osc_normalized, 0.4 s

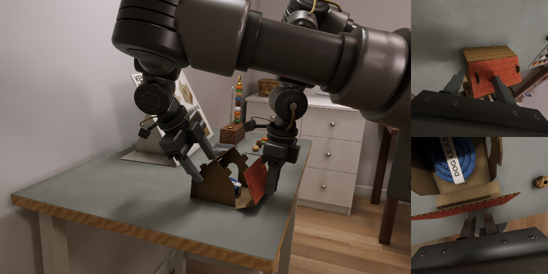R 373 53 32, 8 1 -100, 13 -99 0, 19. L 505 149 84, -30 -48 -83, 8 -88 48, 63. Camera 112 774 346, 51 -82 -25, -84 -54 4

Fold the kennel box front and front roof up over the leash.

[0.010, 0.001, 0.015, 0.008, -0.048, -0.005, 0.66, 0.000, 0.000, 0.000, 0.000, 0.000, 0.000, -0.14]
